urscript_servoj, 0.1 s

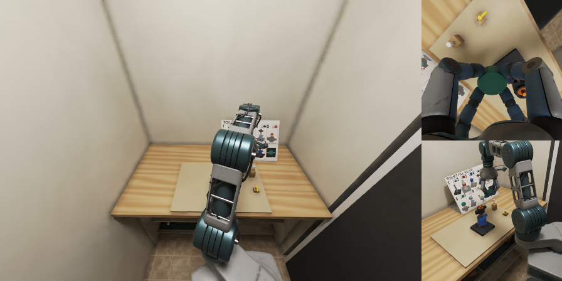R joints -36 69 16 87 0 78 -117, 525 -111 236, 0 0 -100, 10 100 0, 43, tips 0 -30 156, 31 0 157, 0 32 157, -31 0 157. Torso joints 588. Base. Camera 26 147 755, 79 -15 -60, -18 -98 0
servoj([-0.6353, 1.1994, 0.2718, 1.5109, -0.0015, 1.3599, -2.0347])
rq_move(187)
set_thumb([0.000, -0.030, 0.156])
set_index([0.031, 0.000, 0.157])
set_middle([0.000, 0.032, 0.157])
set_ring([-0.031, 0.000, 0.157])
set_torso([0.588])
set_base([0.000, 0.000, 0.0000])

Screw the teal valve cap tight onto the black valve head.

servoj([-0.6639, 1.1443, 0.2286, 1.5630, 0.0173, 1.3592, -2.3883])
rq_move(211)
set_thumb([0.000, -0.006, 0.145])
set_index([-0.005, 0.000, 0.136])
set_middle([0.000, -0.005, 0.137])
set_ring([0.004, 0.000, 0.137])
set_base([0.000, 0.000, 0.0001])
